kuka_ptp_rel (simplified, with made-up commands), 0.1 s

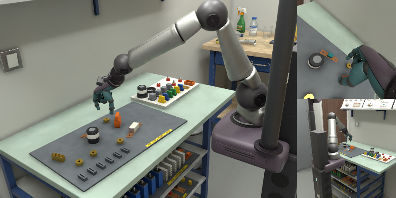R joints -52 30 -24 92 -16 30 46, 561 282 116, 0 0 -100, 100 1 0, 38, tips 15 10 124, 15 83 125, 6 43 74, -10 40 66, -22 39 60. Torso joints 657. Base. Camera -256 1037 654, 56 -72 -41, -80 -60 -4

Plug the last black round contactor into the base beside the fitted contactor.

PTP_REL {A1 -1.28, A2 1.97, A3 -0.03, A4 -2.24, A5 0.05, A6 1.02, A7 1.60}
GRIP(37.8)
